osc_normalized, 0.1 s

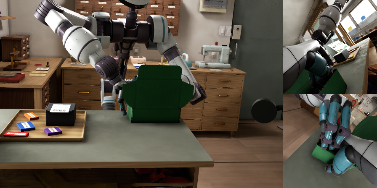R 716 -134 891, 0 0 -100, 13 99 0, 26, tips 21 35 153, 29 81 154, 6 81 154. L 661 -119 953, 28 -67 -69, -26 64 -72, 0, tips 22 -52 151, 30 -71 155, 6 -70 154. Base. Camera 2173 -510 1361, -93 27 -24, 27 96 6

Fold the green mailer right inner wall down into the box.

[0.000, 0.000, 0.000, 0.000, 0.000, 0.000, 0.56, 0.000, 0.000, 0.000, 0.000, 0.000, 0.000, 0.000, 0.000, 0.000, 0.000, 0.000, 0.000, 0.000, 0.000, 0.000, 0.25, 0.009, -0.007, 0.002, 0.000, 0.000, 0.000, 0.000, 0.000, 0.000, 0.000, 0.000, 0.000]
